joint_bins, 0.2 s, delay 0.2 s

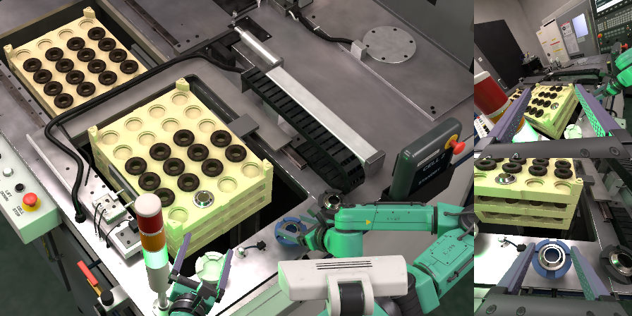R joints 56 96 -69 139 -145 48 68, 444 -254 72, 79 0 -61, -1 -100 0, 63. L joints 26 46 14 140 -93 65 -14, 371 60 372, 63 -77 -12, -76 -58 -31, 80. Torso joints 779. Camera -296 513 1686, 49 -38 -79, -62 -79 0

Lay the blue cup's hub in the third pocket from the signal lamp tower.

126 126 126 126 122 127 132 202 128 128 128 128 128 128 128 255 128
